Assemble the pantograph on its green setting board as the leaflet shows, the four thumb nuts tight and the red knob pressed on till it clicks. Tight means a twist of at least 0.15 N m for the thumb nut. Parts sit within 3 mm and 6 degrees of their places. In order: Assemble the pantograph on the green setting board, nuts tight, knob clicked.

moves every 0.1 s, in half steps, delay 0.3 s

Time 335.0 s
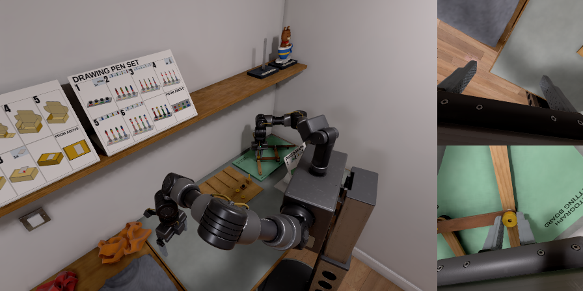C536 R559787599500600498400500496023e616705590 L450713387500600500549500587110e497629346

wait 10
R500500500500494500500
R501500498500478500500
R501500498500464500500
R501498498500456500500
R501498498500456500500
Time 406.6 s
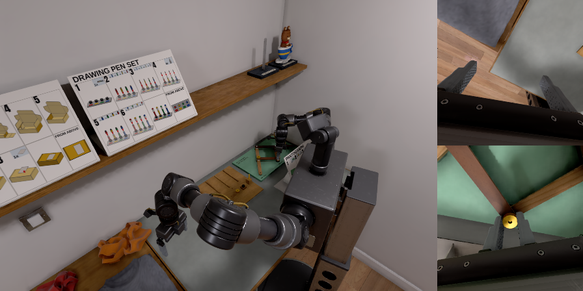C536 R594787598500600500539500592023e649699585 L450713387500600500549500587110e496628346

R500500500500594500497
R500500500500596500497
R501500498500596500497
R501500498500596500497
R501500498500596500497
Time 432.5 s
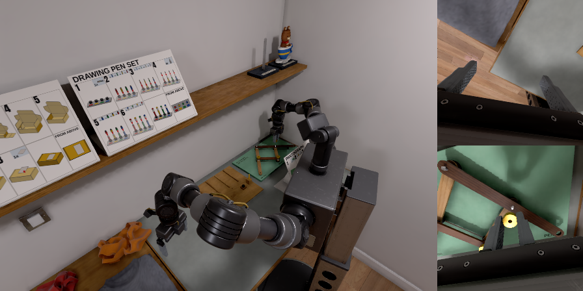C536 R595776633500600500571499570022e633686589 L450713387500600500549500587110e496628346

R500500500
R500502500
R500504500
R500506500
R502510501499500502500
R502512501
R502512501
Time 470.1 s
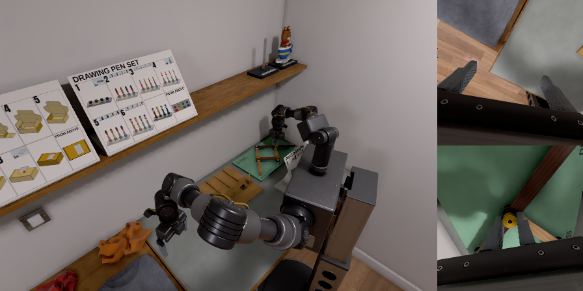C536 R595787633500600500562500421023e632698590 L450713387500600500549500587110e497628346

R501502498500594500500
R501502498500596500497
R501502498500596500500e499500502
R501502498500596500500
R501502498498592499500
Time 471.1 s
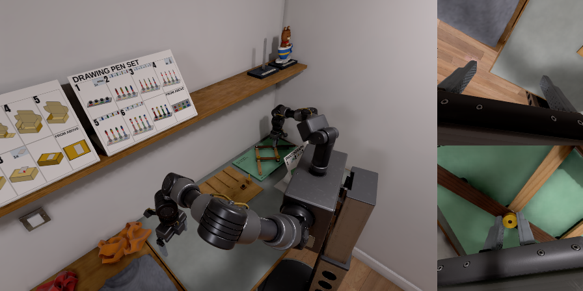C536 R595787633500600500426500432023e632701590 L450713387500600500549500587110e497629346

hold
R501502498500500500510
hold
hold
R500498500500498500500
R500498500500494500500
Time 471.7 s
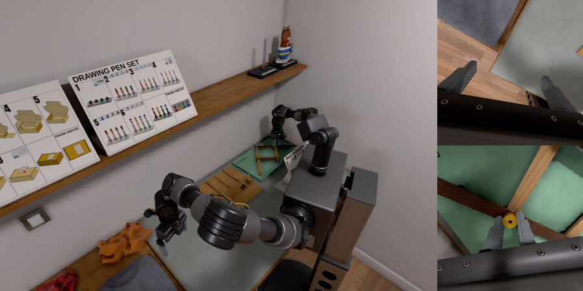C536 R595787633500600500423500437030e632701590 L450713387500600500549500587110e497629346

R500498500500478500500
R500500500500456500500
R498500499500428500500
R498500499500406500500
R499498502500396500500
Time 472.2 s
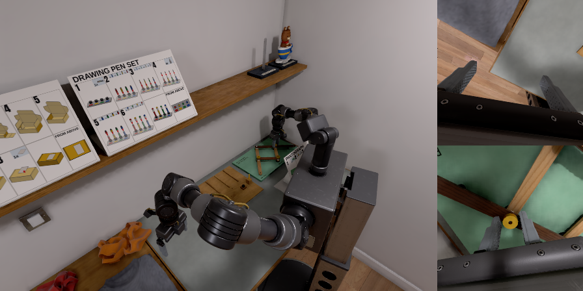C536 R595787633500600499429500430033e632701590 L450713387500600500549500587110e497629346

R499498502500394500500
R500498500500394500500e501488498
R501500498500394500500
R502500501500394500500
R500500500500394500500
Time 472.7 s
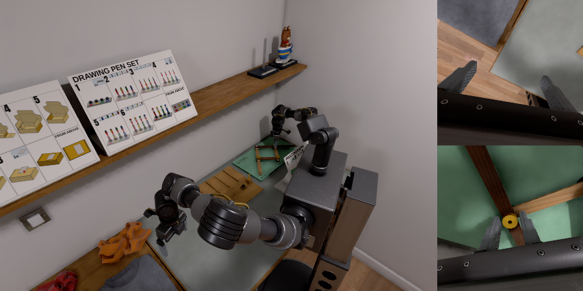C536 R595787633500600500501500400033e632699590 L450713387500600500549500587110e497629346

R500500500502394501500
R500500500500394500500
R500500500500394500500
R498500499500392500500
R500500500500394500500e498488499
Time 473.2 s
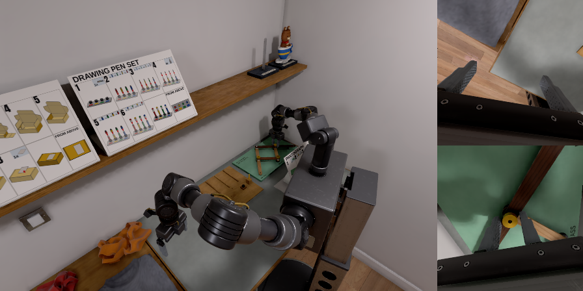C536 R595787633500600500579500438033e632698590 L450713387500600500549500587110e497629346

R502500501500394500500
R500498500500394500500
R500500500500398500500
R500498500500414500500
R500500500500438500500
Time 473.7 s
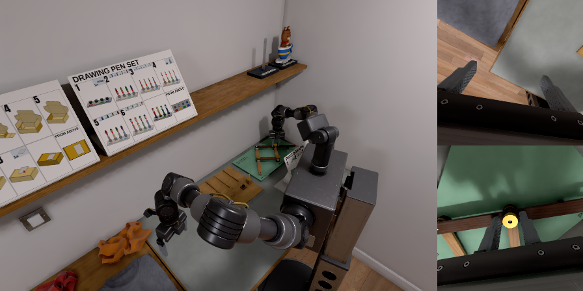C536 R595787633500600500597500523033e631696590 L450713387500600500549500587110e496628346

R501500498500466500500
hold
hold
R500500500500500500497
R500500500500500500497
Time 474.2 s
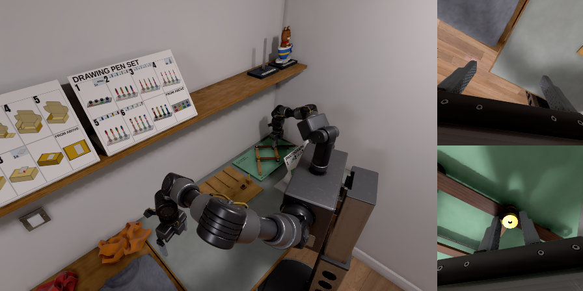C536 R595787633500600500571500570033e631695590 L450713387500600500549500587110e496628346

R500500500500500500497
R500500500500500500497
R500500500500500500497
R500500500500500500497
R500498500500500500497
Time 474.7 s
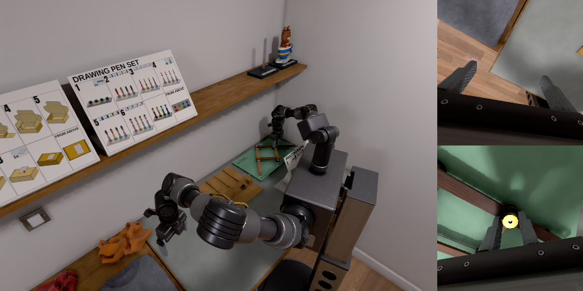C536 R595787633500600500571500570027e631695590 L450713387500600500549500587110e496628346

R500498500499500502497
hold
R500500500500500500497
R500500500500500500497
R500498500500500500497
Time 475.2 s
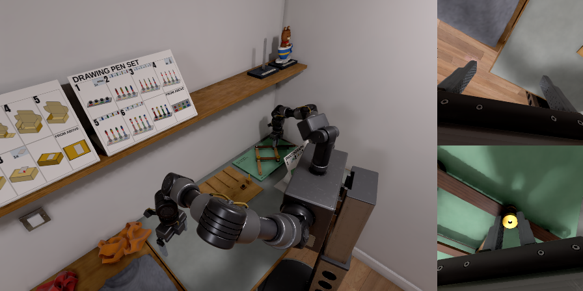C536 R595787633500600500571500570024e631695590 L450713387500600500549500587110e496628346

R500498500500500500497
R500500500500500500497
R500500500500500500497
R500498500500500500497
R500498500500512500497
R500498500500530500497
R501498498502554501500
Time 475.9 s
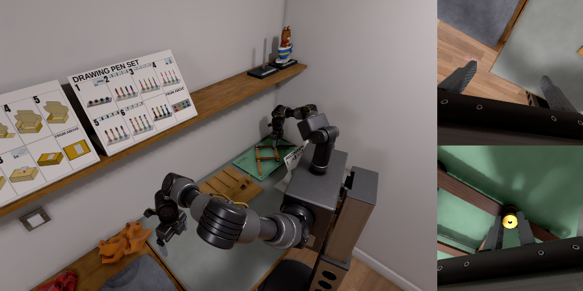C536 R595787633500600500571500570023e631695590 L450713387500600500549500587110e496628346

R501500498500576500497
R501500498500590500497
R501500498500594500497
R501500498500594500497e502500501
R500500500500596500497
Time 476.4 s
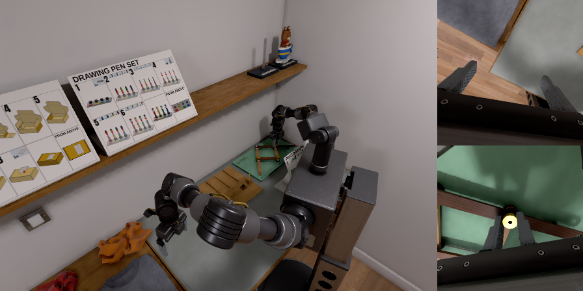C536 R595787633500600500593500537023e632697590 L450713387500600500549500587110e496628346

R500500500498596499497
R500500500498596499497
R500500500500596500497
R501500498500596500497
R501500498500596500500
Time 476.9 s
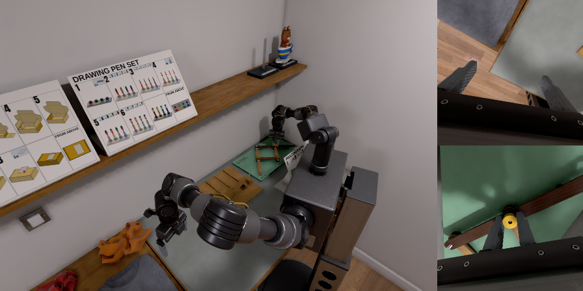C536 R595787633500600500591500459023e631698590 L450713387500600500549500587110e496628346

R500500500500596500500
R500500500500596500497
R500500500500596500497
R500500500500596500497e496500503
R500500500500596500500
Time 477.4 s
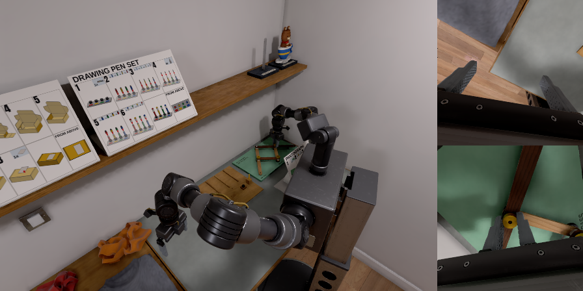C536 R595787633500600500534500406023e632699590 L450713387500600500549500587110e496628346

R500500500500596500497
R500500500500596500500
R500500500500584500500
R500500500500566500500
R500500500500542500500
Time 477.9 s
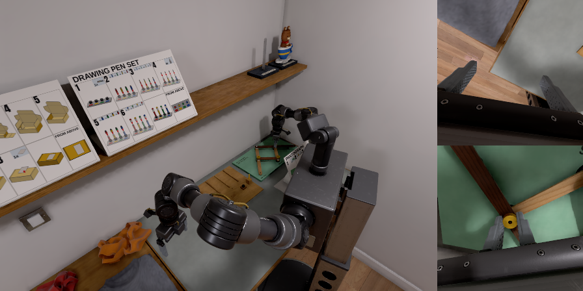C536 R595787633500600500455500411023e632700590 L450713387500600500549500587110e496628346

R500500500500520500500
hold
hold
R500500500500500500510
hold
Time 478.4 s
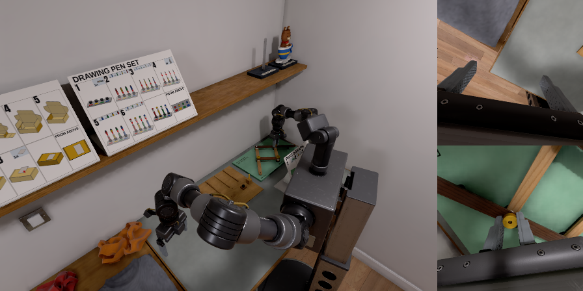C536 R595787633500600500423500436023e632701589 L450713387500600500549500587110e496628346

hold
hold
R500500500500496500500
R500500500500478500500
R500500500500456500500
R500498500500426500500
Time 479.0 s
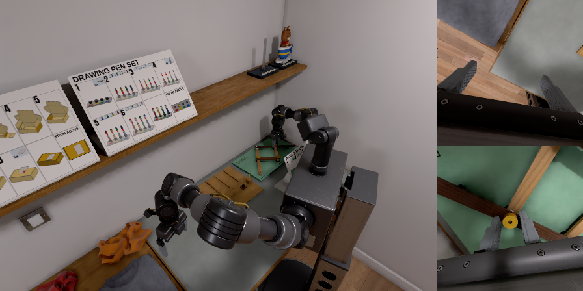C536 R595787633500600500423500436033e632701590 L450713387500600500549500587110e496628346

R500498500500408500500
R501500498500396500500
R500500500500394500500e500488500
R500500500500392500500
R500498500500392500500
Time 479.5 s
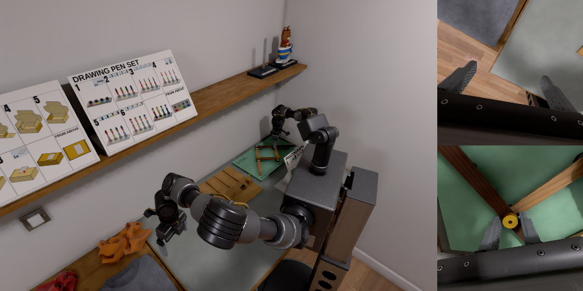C536 R595787633500600500474500404033e632700590 L450713387500600500549500587110e496628346

R500500500500394500500
R500500500500394500500
R500500500500394500500
R500498500500394500500
R500500500500394500500
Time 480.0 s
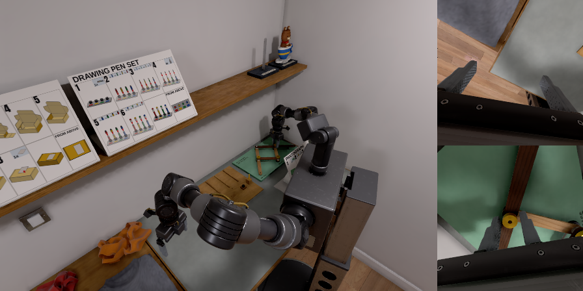C536 R595787633500600500560500420033e632698590 L450713387500600500549500587110e497628346

R500500500500394500500
R500500500500392500500e500490500
R500498500500394500500
R501498498500394500500
R500498500500398500500
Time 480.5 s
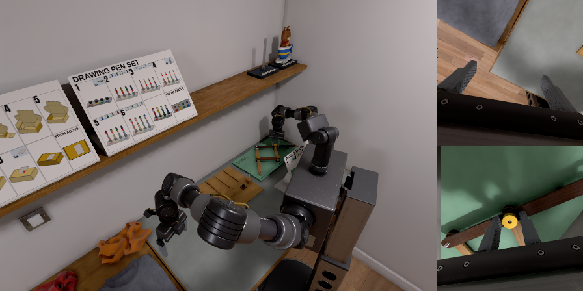C536 R595787633500600500600500497033e632697590 L450713387500600500549500587110e497628346

R500502500500414500500
R500500500500438500500
R500500500500466500500
hold
hold
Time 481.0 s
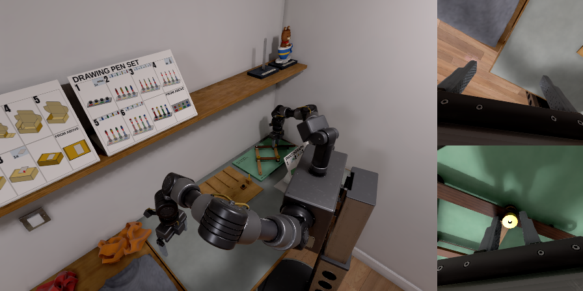C536 R595787633500600500575500566033e631696590 L450713387500600500549500587110e497629346

R501500498500500500497
R500500500500500500497
hold
R500500500500502500497
hold
R500500500500500500497
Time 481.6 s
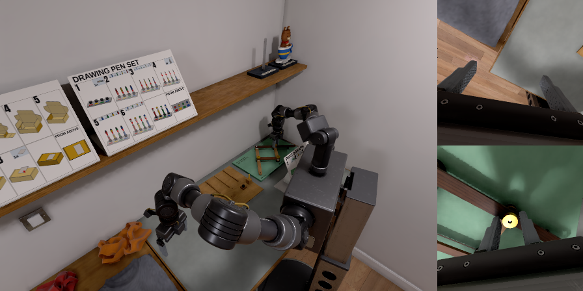C536 R595787633500600500571500571030e631696590 L450713387500600500549500587110e497629346

hold
R500498500500500500497
hold
R500498500500500500497
R500498500500500500497
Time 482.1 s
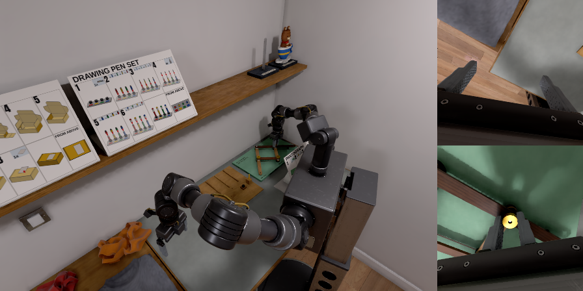C536 R595787633500600500571500570023e631696590 L450713387500600500549500587110e497629346

R500498500500500500497
R500498500500500500497
R500498500500500500497
R500498500500500500497
R500498500500500500497
R500498500500500500497
R500498500500500500497
R500498500500500500497
R501498498500500500497
R501496498500500500497
R500496500500500500497
R500496500500500500497
hold
R500498500502510501500
R500498500502528501497e503494499
R501498498500554500500
R501498498500576500497
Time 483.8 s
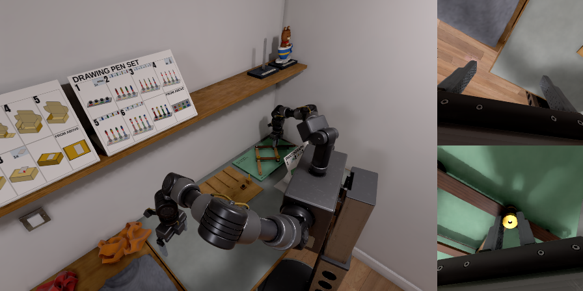C536 R595787633500600500572500569023e631696590 L450713387500600500549500587110e497629346

R501498498500590500497
R501498498500594500497
R500500500500468500500
hold
hold
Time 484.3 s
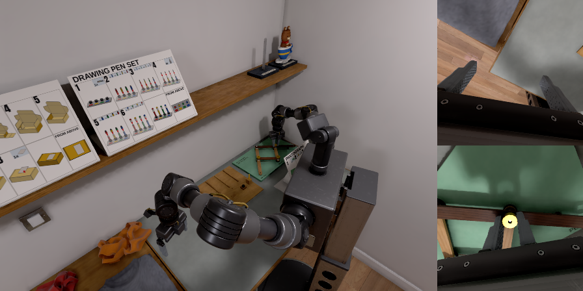C536 R595787633500600501599500515024e632696590 L450713387500600500549500587110e496628346

hold
R500500500500500500497
R500500500500500500490
R500500500500500500490
R500500500500502500490
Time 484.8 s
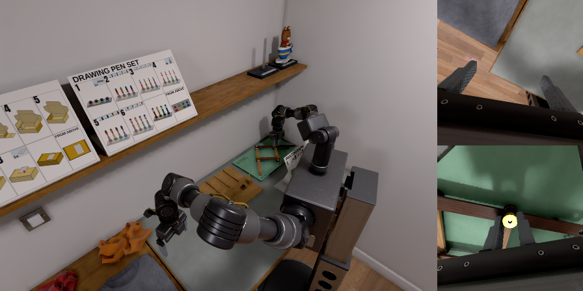C536 R595787633500600501590500543023e632696590 L450713387500600500549500587110e496628346

R500500500500508500500
R500500500500514500500
R500500500500516500500
R500500500500516500500
R500500500500516500500
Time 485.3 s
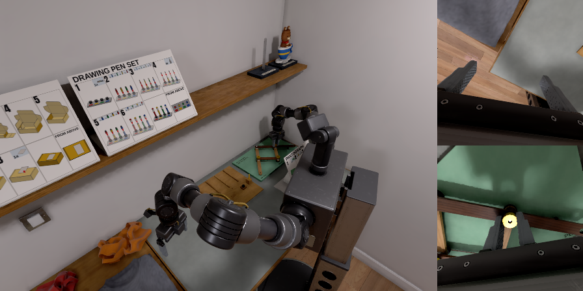C536 R595787633500600501592500539022e632696590 L450713387500600500549500587110e496628346

R500500500500516500500
R500500500500516500500
R500500500500516500500
R500500500500516500500
R500500500500514500500
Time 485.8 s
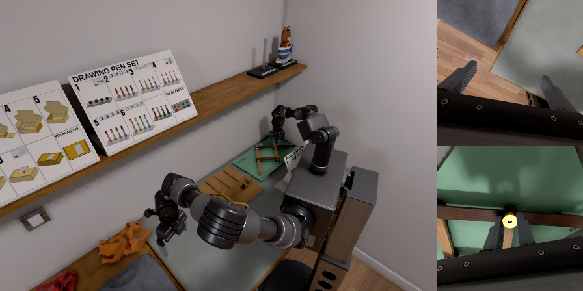C536 R595787633500600501596500528022e632696590 L450713387500600500549500587110e496628346

R500500500500510500500
R500500500500508500500
R500500500500506500500
R500500500500508500500
hold
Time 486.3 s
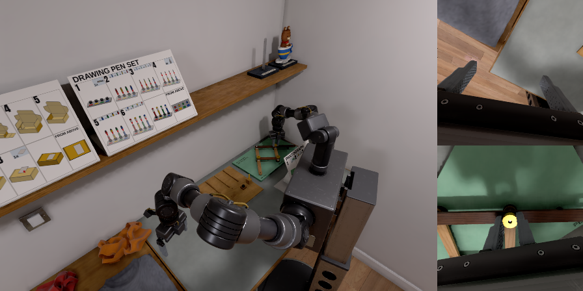C536 R595787633500600501598500519022e632697590 L450713387500600500549500587110e496628346

R500500500500508500500
hold
R500500500500508500500
hold
R500500500500508500500
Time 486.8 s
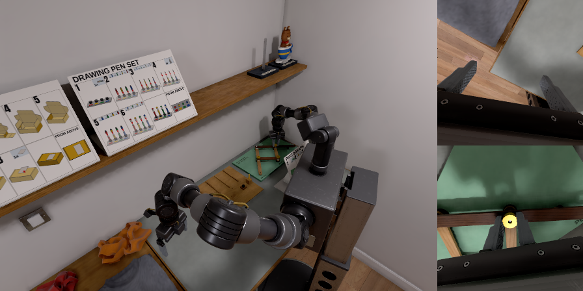C536 R595787633500600501599500515022e632697590 L450713387500600500549500587110e496628346

hold
R500500500500508500500
hold
R500500500500508500500
hold
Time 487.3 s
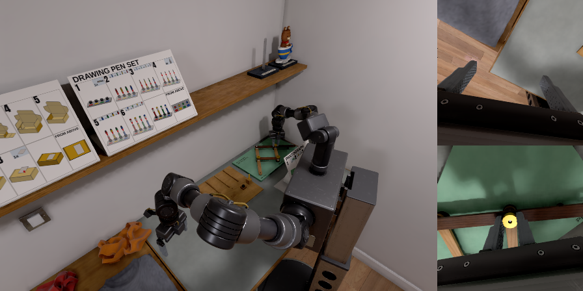C536 R595787633500600501599500511022e632697590 L450713387500600500549500587110e496628346

R500498500500508500500
R500498500500508500500
hold
hold
hold
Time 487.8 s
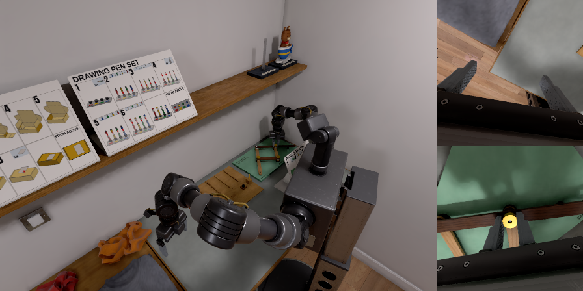C536 R595787633500600501600500507022e632697590 L450713387500600500549500587110e496628346

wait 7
R500500500500508500500
R500500500500512500500
R500500500500516500500
R500498500500516500500
R500498500500514500500
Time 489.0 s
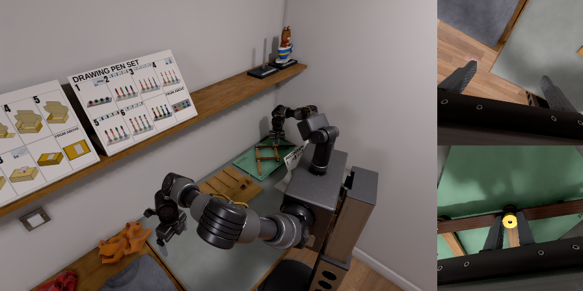C536 R595787633500600500600500503022e632697590 L450713387500600500549500587110e496628346

R500498500500512500500
hold
R500498500500508500500
R500498500500508500500
R500498500500508500500
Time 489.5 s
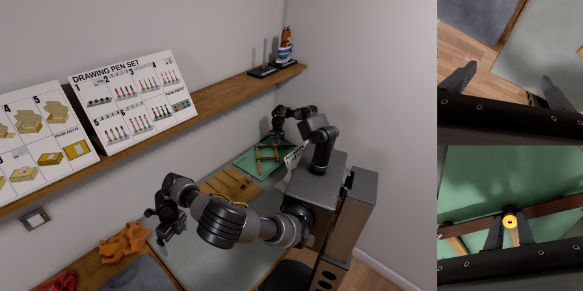C536 R595787633500600500600500494022e632697590 L450713387500600500549500587110e496628346

R500498500500508500500
R500498500500508500500
R500498500500508500500
R500498500500508500500
R501498498500508500500
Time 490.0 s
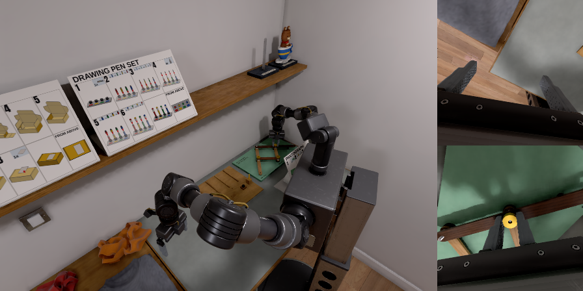C536 R595787633500600500600500490022e632697590 L450713387500600500549500587110e496628346

R501498498500508500500
hold
hold
hold
hold
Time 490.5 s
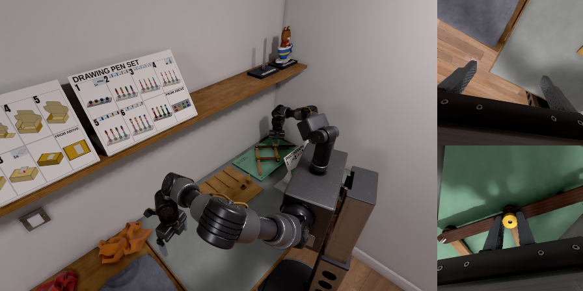C536 R595787633500600500599500487022e632697590 L450713387500600500549500587110e496628346

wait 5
R500500500500502500515
R500500500500502500511
hold
hold
hold
hold
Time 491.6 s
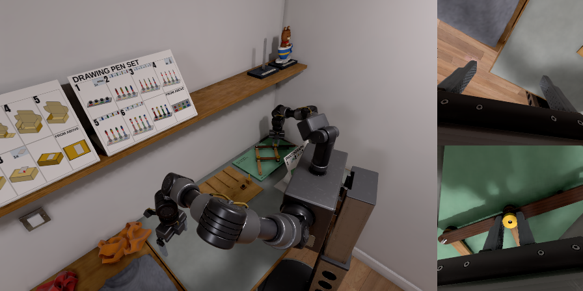C536 R595787633500600500599500486031e632698590 L450713387500600500549500587110e496628346

hold
R501498498
hold
hold
hold
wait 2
